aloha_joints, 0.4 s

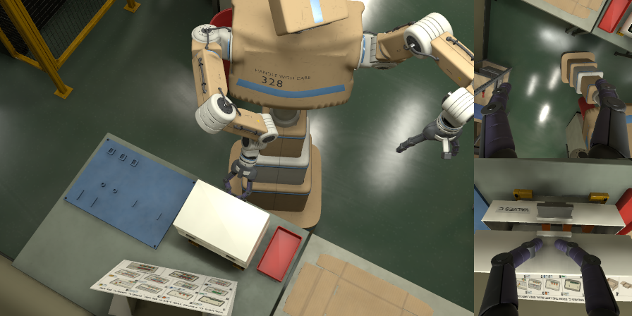R joints 102 -7 -130 111 -75 -25 143, 405 -163 140, 52 -23 -82, 41 91 0, 17, tips 0 -24 146, 0 10 146. L joints 155 4 144 68 85 78 -40, 378 375 516, 0 0 -100, 0 -100 0, 126, tips 0 75 146, 0 -74 147. Torso joints 647. Base. Camera 1003 -90 1718, -43 -5 -90, -8 100 -1
[2.709, 0.070, 2.510, 1.195, 1.475, 1.370, -0.704, 1.00, 0.000, 0.075, 0.146, 0.000, -0.074, 0.147, 1.782, -0.120, -2.263, 1.938, -1.304, -0.436, 2.501, 0.14, 0.000, -0.024, 0.146, 0.000, 0.010, 0.146, 0.647, 0.000, 0.000, 0.000]

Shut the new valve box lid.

[2.708, 0.074, 2.517, 1.191, 1.472, 1.375, -0.702, 1.00, 0.000, 0.075, 0.146, 0.000, -0.074, 0.147, 1.783, -0.136, -2.289, 1.921, -1.277, -0.438, 2.495, 0.08, 0.000, -0.017, 0.146, 0.000, 0.010, 0.147, 0.647, 0.000, 0.000, 0.000]
